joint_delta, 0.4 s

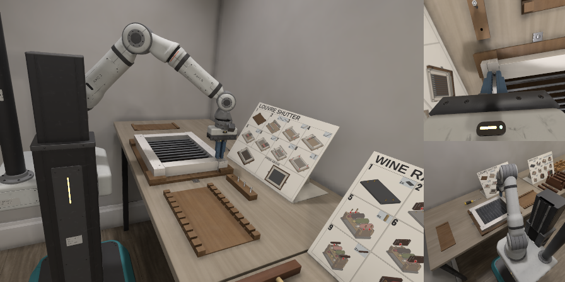R joints 114 36 90 0 54 71, -178 -536 70, 1 0 -100, 9 100 0, 8. Torso joints 429. Base. Camera -984 -59 445, 83 -45 -32, -45 -89 9

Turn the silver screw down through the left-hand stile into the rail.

R501499502504496880497 B500500500
